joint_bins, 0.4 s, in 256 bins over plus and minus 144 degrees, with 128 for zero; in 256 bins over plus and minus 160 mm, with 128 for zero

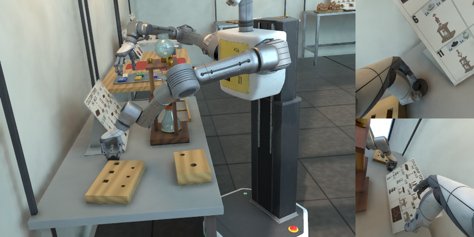R joints -34 87 49 125 99 -67 2, 441 -520 315, 0 0 -100, 92 39 0, 89, tips 10 -1 133, 26 104 135, 7 104 135, -11 44 71. L joints 88 13 -112 79 45 -40 93, 679 -156 32, 0 0 -100, -90 43 0, 17, tips 15 -27 134, 17 -74 136, 7 -47 80, -11 -43 71. Torso joints 655. Base. Camera 1035 1279 727, -41 -84 -35, -89 46 -7

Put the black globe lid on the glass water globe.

128 128 128 128 128 128 128 219 128 128 128 128 128 128 128 128 128 128 128 128 128 128 127 128 128 129 129 20 129 122 128 128 134 128 128 128 128 128 128 128 127 128 128 128
